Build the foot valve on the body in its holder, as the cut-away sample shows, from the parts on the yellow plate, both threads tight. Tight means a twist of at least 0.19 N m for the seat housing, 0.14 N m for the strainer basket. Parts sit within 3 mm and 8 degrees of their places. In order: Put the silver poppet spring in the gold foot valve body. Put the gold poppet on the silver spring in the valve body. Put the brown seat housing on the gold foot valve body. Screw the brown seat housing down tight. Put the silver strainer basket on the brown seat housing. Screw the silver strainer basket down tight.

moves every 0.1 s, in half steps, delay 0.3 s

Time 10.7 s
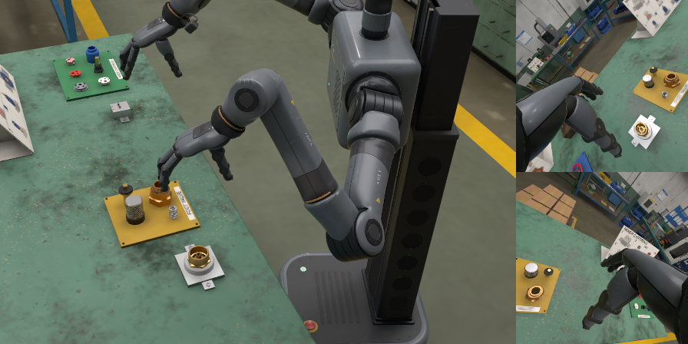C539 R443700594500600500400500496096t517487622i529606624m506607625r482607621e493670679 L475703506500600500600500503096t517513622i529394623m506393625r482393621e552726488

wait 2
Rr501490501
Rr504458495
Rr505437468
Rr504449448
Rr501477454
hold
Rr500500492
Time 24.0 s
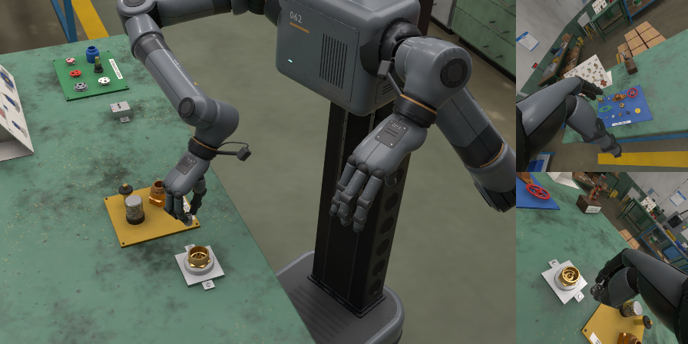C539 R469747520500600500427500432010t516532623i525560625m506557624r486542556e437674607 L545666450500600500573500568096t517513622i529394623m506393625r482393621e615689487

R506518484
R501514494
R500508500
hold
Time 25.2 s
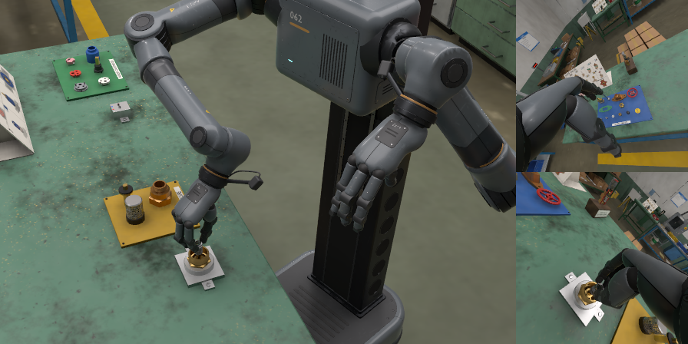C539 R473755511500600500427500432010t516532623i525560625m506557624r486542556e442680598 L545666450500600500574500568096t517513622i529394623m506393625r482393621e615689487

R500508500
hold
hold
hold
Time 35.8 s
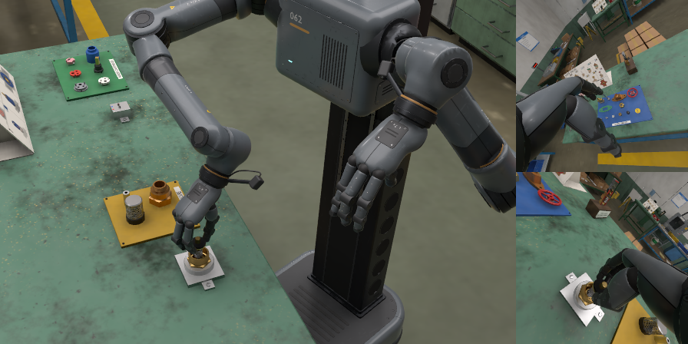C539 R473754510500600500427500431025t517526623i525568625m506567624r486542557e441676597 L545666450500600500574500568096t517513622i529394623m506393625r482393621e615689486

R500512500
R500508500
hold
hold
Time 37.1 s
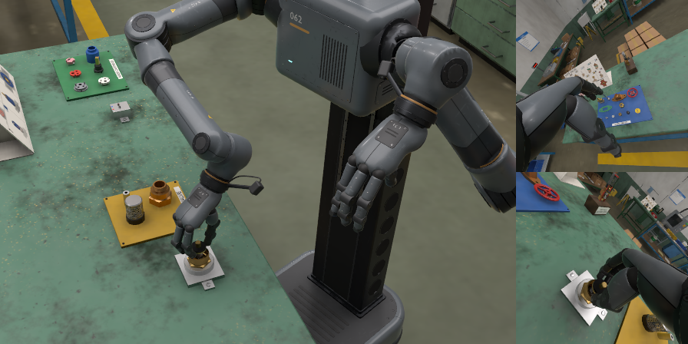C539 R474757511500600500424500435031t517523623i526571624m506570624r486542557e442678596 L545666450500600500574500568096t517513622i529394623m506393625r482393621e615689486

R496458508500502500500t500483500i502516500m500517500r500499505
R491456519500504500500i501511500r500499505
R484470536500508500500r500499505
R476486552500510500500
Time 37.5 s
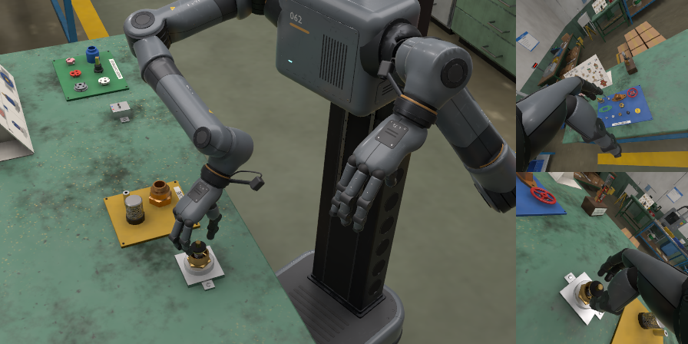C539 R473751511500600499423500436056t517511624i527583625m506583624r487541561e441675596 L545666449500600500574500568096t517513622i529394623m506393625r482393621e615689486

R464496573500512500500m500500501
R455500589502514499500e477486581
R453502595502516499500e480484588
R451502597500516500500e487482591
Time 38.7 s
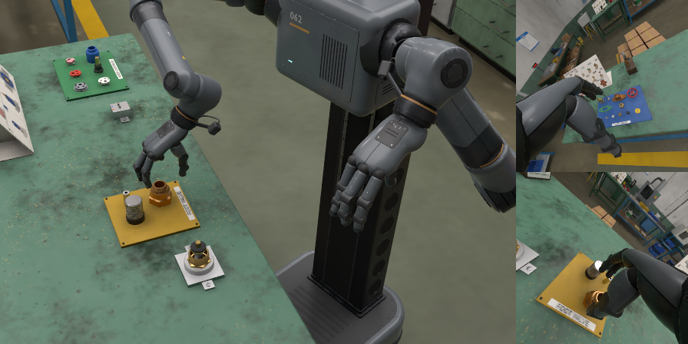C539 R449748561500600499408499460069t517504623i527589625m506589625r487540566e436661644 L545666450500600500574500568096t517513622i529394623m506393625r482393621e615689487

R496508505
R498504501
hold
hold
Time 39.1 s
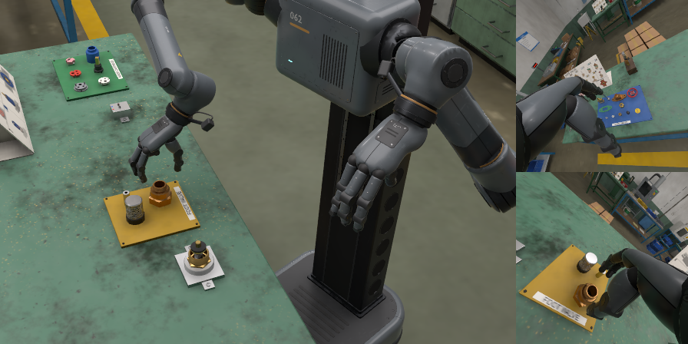C539 R447750565500600500408500461069t517504623i527589625m506589625r487540566e437660647 L545666449500600500574500568096t517513622i529394623m506393625r482393621e615689487

hold
R499510498t500502500i500499500
R497522500t500509500i500496500m500497499r500500499
R497538502t500503500i500498500m500498500r500500501
R497548502t500506500i500497500m500497499r500500501
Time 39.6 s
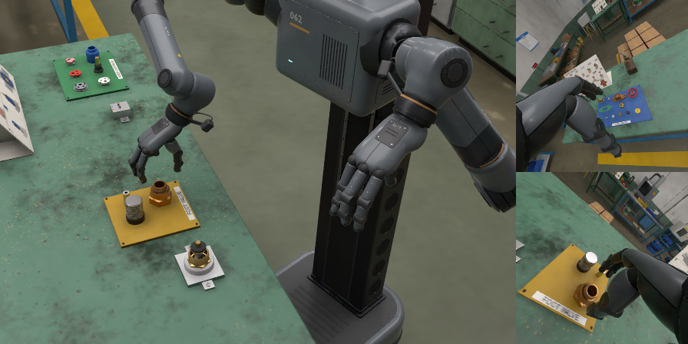C539 R447750565500600500408500461069t517504623i527589625m506589625r487540566e436661647 L545666450500600500574500568096t517513622i529394623m506393625r482393621e615689487

R498548501t500499500i500499500m500498500r500500501
R497538500
R499524498
R499514498
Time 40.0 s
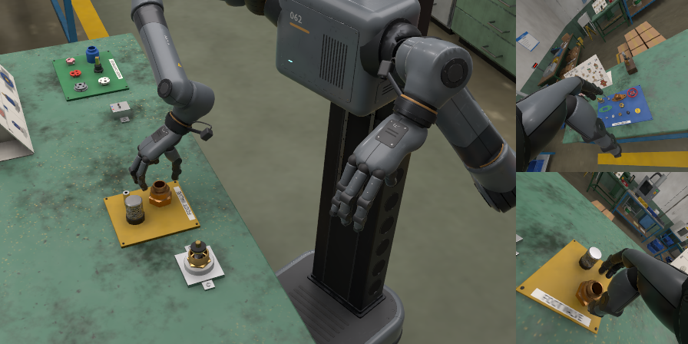C539 R446759565501600500408500461060t517510623i527586625m506586624r487540567e436666645 L545666450500600500574500568096t517513622i529394623m506393625r482393621e615689487

R502508499
hold
hold
hold
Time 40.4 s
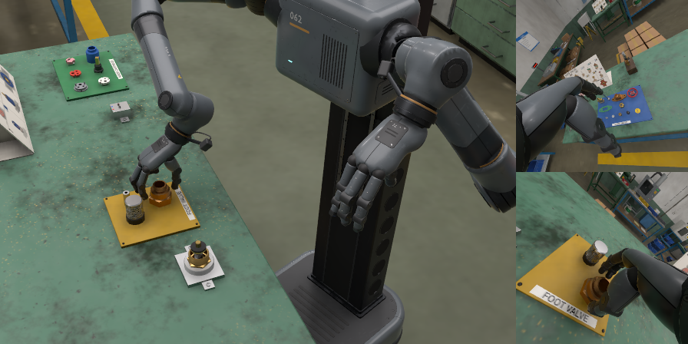C539 R446764564500600500408500461060t517508623i527585625m506585624r487540567e436668644 L545666450500600500574500568096t517513622i529394623m506393625r482393621e615689487

Rt500505500i500495500m500495500
hold
Rt500505500i500495500m500495500
Rt500504500i500495500m500495500
Rt500504500i500495500m500495500
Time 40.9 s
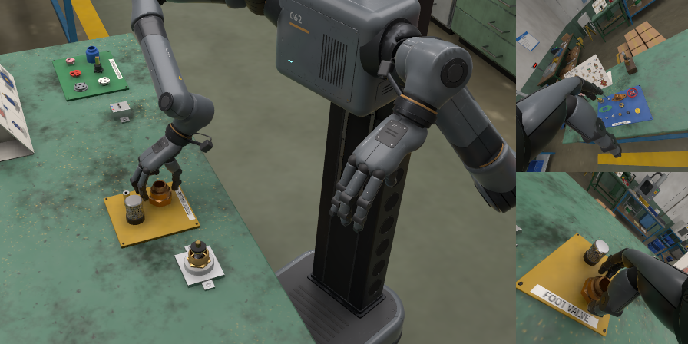C539 R446764564500600500408500461054t517512623i527582625m506582624r487540567e436669644 L545666450500600500574500568096t517513622i529394623m506393625r482393621e615689487

Rt500504500i500495500m500495500
Rt500504500i500495500m500495500
Rt500499500i500495500m500495500
Ri500495500m500500501
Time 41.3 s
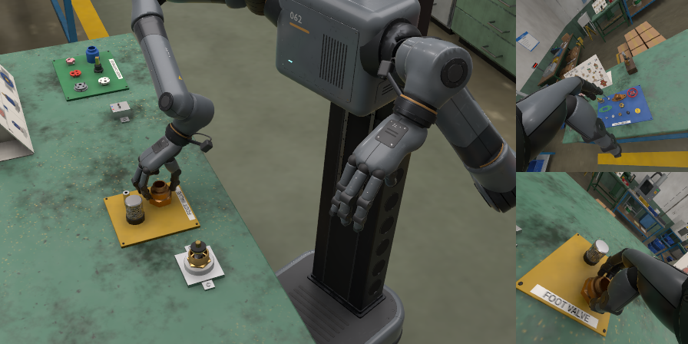C539 R446764564500600500408500461044t517515623i526576625m506576624r487540567e436668644 L545666450500600500574500568096t517513622i529394623m506393625r482393621e615689487

Rt500505500i500498500m500498500r500500499
R501500502t501516498i500496499m500495498r500500497
Rt501525495i499492498m500490496
Rt501521496m500491497r500500497
Rt501521496i499489498m500488497r500500497
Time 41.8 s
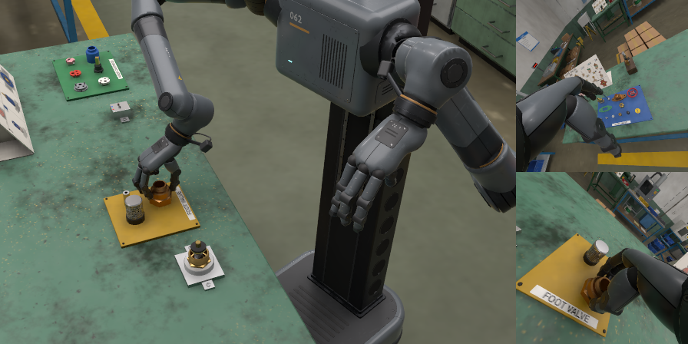C539 R446764564500600500408500461041t517515624i526573625m506574625r487540566e436668644 L545666450500600500574500568096t517513622i529394623m506393625r482393621e615689487

Ri499488498r500500497
Rt502522495r500500497
Rr500500497
R500496500t502523495i499488497m500487496
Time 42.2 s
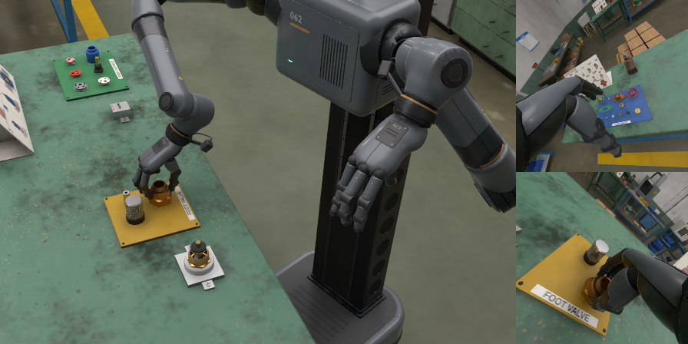C539 R446764564500600500408500461039t517518623i526573625m506574625r487540562e436668644 L545666450500600500574500568096t517513622i529394623m506393625r482393621e615689487

R500490500r500501497
R500474500t502524495i499487497
R500456500
R502440499r500501499
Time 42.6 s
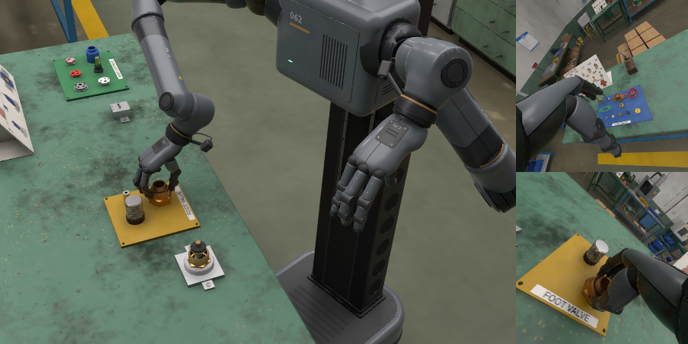C539 R446763565500600500408500461039t517518623i526573625m506574625r487540559e436668644 L545666450500600500574500568096t517513622i529394623m506393625r482393621e615689487

R501432494
R503438488
R510452476
R518468463
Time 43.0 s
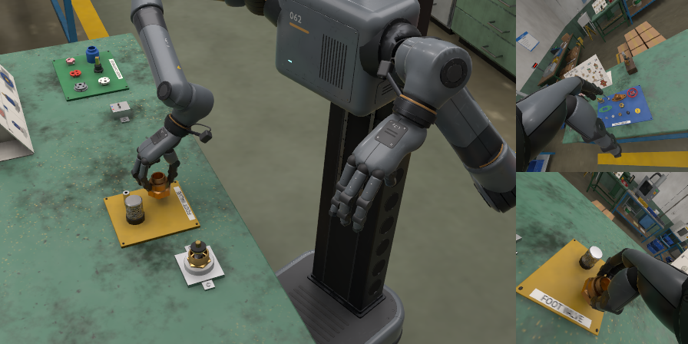C539 R446754564500600500408500461039t517518624i526573625m506574625r487542557e436662647 L545666450500600500574500568096t517513622i529394623m506393625r482393621e615689487

R529480447
R537488432
R542490418
R545490408
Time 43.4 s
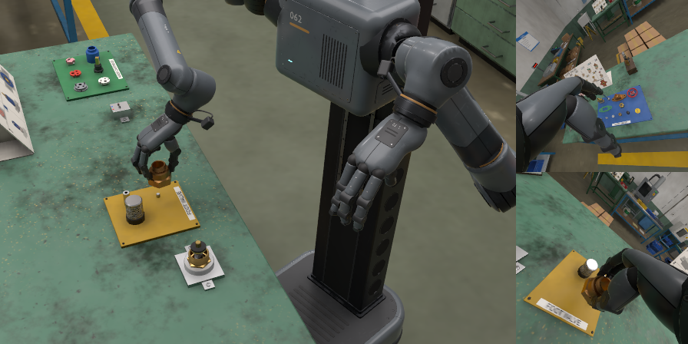C539 R449745558500600500408500461039t516518623i526573625m506574625r487542557e435661640 L545666450500600500574500568096t517513622i529394623m506393625r482393621e615689487

R548488406t504524494m500486495r500501500
R548488406
R548488406
R548488409
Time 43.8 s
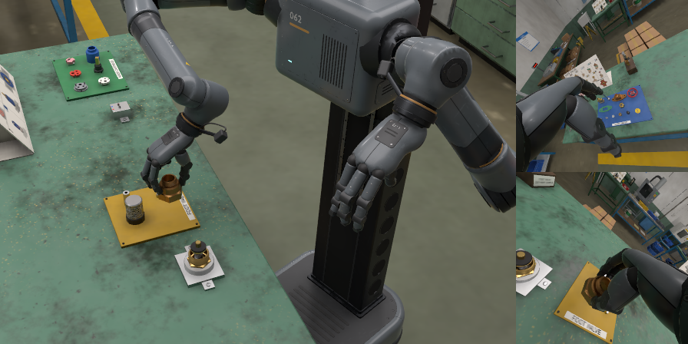C539 R458743540501600500408501461039t516518623i526573625m506574625r487542557e434668619 L545666450500600500573500568096t517513622i529394623m506393625r482393621e615689487

R545490416
R537496429
R528508450
R518514470
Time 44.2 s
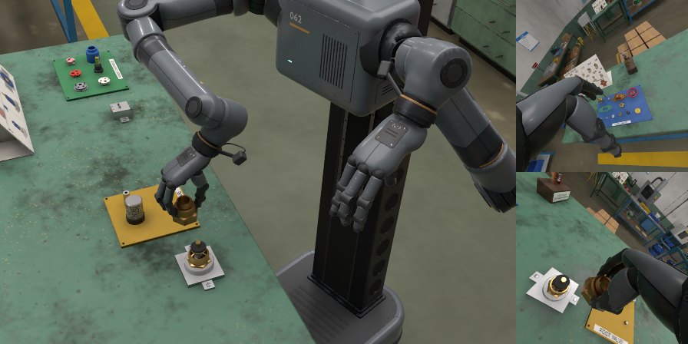C539 R468741520500600500408501461038t518518623i526573625m506574625r486543557e440672598 L545666449500600500573500568096t517513622i529394623m506393625r482393621e615689487

R508516487
R500512497
hold
R501500502498500501500
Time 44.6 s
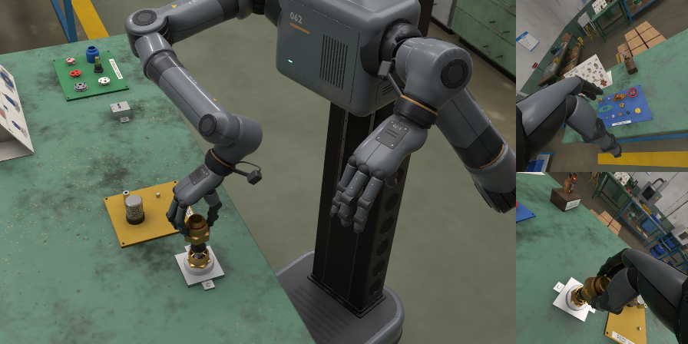C539 R473743510500600500408500461038t518518623i526573625m506574625r486543557e444675590 L545667449500600500573500568096t517513622i529394623m506393625r482393621e615689487

hold
hold
hold
R498498501
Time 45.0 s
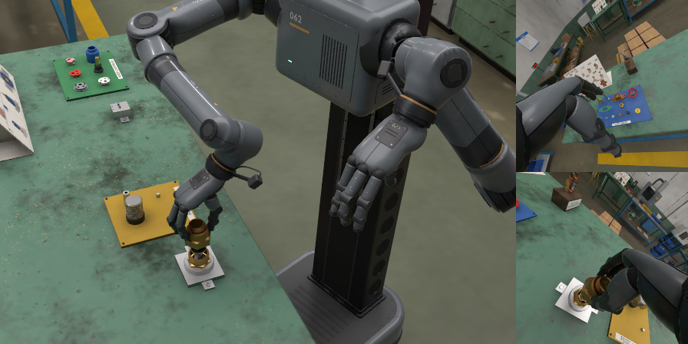C539 R473745510500600499408500461038t518518623i526573625m506574625r486543557e444675590 L545666450500600500574500568096t517513622i529394623m506393625r482393621e615689487

hold
R498498501
Rt502523495
hold
hold
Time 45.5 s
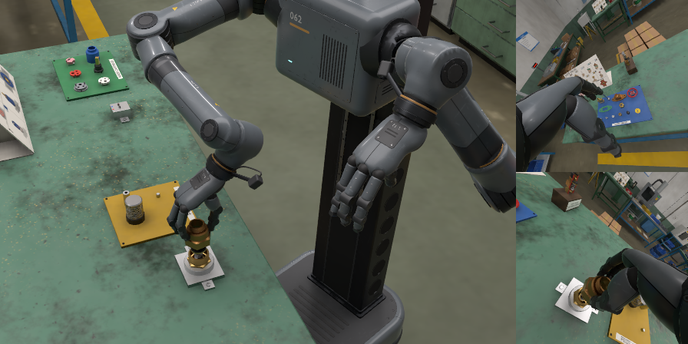C539 R473745510500600499408500461038t518518623i526573625m506574625r486543557e444675590 L545666449500600500574500568096t517513622i529394623m506393625r482393621e615689487

R500504503
R498512501
R498520501
R498526501
R498528501
R500526503
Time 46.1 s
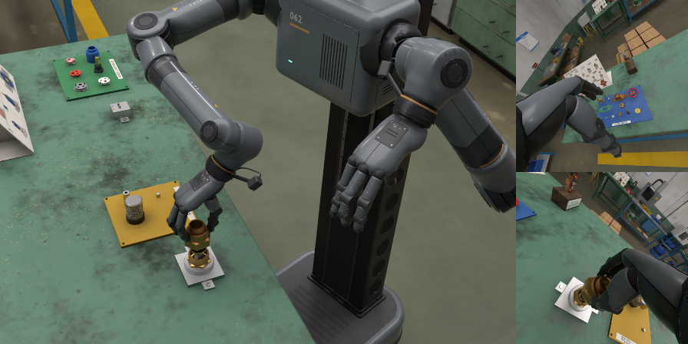C539 R473747511500600499408500461038t518518624i526573625m506573625r486543557e444676590 L545666450500600500574500568096t517513622i529394623m506393625r482393621e615689487

R501518502
R500514500
R500516500
R500518500
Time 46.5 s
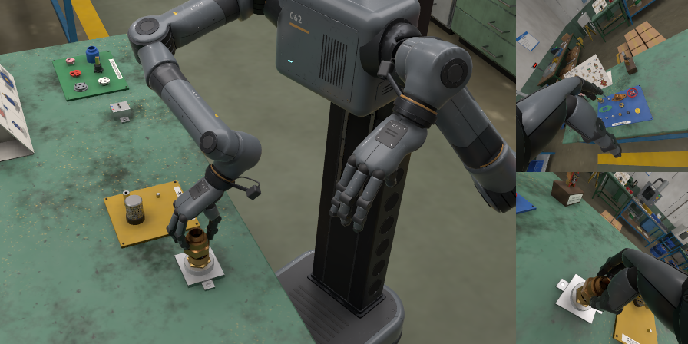C539 R473752511500600499408500461038t518518624i526572625m506573625r486543557e445678590 L545666450500600500574500568096t517513622i529394623m506393625r482393621e615689487

R499514498
R498506501t501524494i499487497m500487496
R498504504
hold
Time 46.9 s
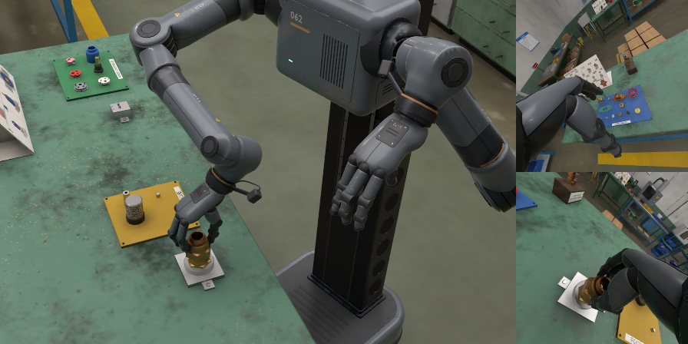C539 R473755510500600499408500461035t518520623i526571624m506571624r486543557e446680590 L545667449500600500574500568096t517513622i529394623m506393625r482393621e615689487

R498504504
hold
L498500501
Re499472488
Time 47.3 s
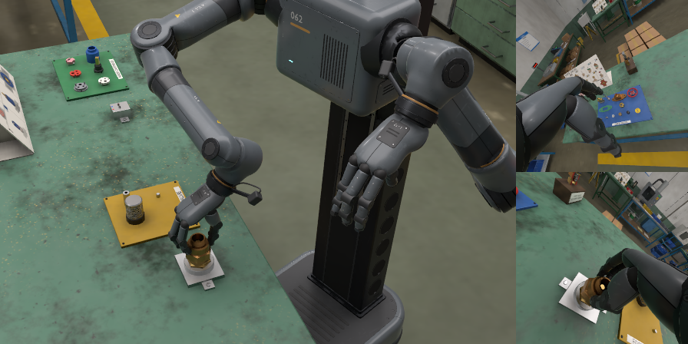C539 R473755510500600499408499461036t518518624i526571624m506572624r486543557e446680590 L545666450500600500573500568096t517513622i529394623m506393625r482393621e615689487

Re502438472
R500504503e510418459
R500504503502500499500e515420459
Ri499488497m500488497e521422460
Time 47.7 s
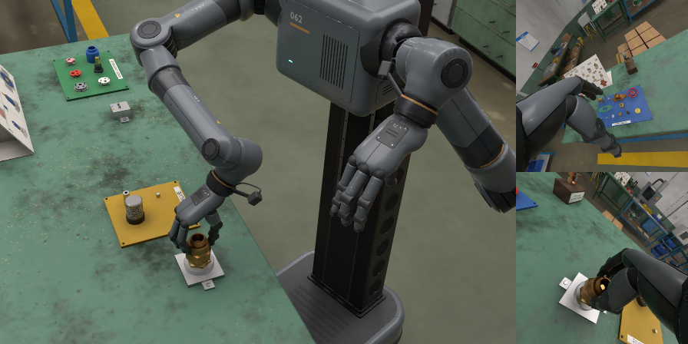C539 R473755510500600499408499461038t518517624i526571625m506572624r486543557e446673587 L545666450500600500573500568096t517513622i529394623m506393625r482393621e615689487

R499504506e531426458
Re542424455
Re547426459
Re554436459 L500500500
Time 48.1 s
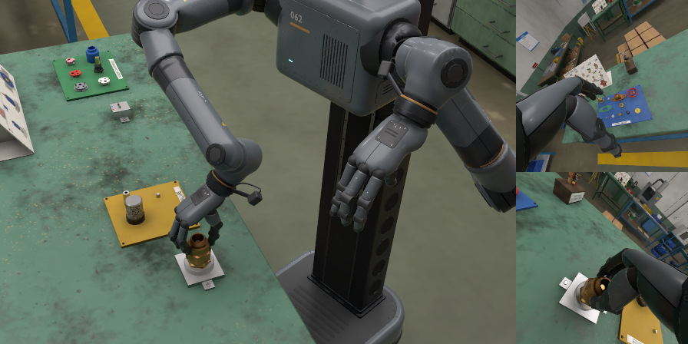C539 R473755510500600499408499461038t518517624i526571625m506572624r486543557e451657578 L545666450500600500574500568096t517513622i529394623m506393625r482393621e615689487

Re561440461
Re571442461
Re573452465
R498504504502506499500e550474477
